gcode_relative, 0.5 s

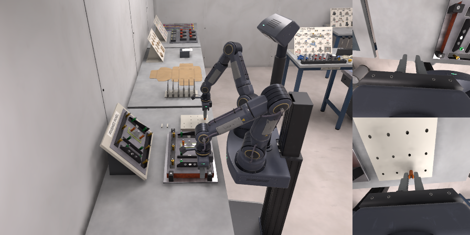R 328 -405 908, 0 0 -100, 13 -99 0, 15. L 299 355 1074, 0 0 -100, 13 -99 0, 22. Base. Camera 255 1279 1966, 14 -83 -54, -99 -15 -3

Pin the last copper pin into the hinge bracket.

T1 G91 G1 X-0.5 Y-0.5 Z25.4 A0.0 B0.0 C0.0 S0.0
T2 G91 G1 X0.4 Y-0.1 Z-0.1
